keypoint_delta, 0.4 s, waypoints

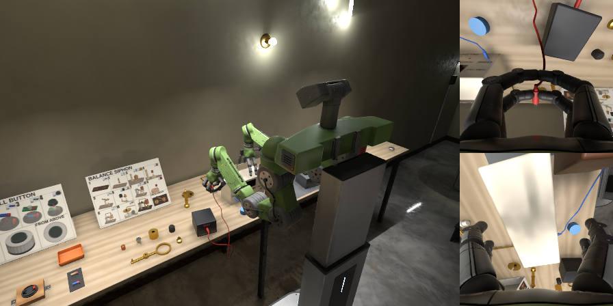R 104 885 1533, -2 100 -2, 38 -1 -93, 126, tips 18 -84 140, 18 84 141, -18 84 141, -18 -84 140. L -96 873 1281, -14 96 22, -85 0 -53, 0, tips 18 6 129, 18 -3 129, -18 -10 129, -18 10 129. Base. Camera 1085, 0 45 89, 100 1 0

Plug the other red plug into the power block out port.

R474501501483497496528502519t500500500i500500500m500500500r500501500 L500500500496500497503500501t500489491i500518487m500519488r500481488 B500500500
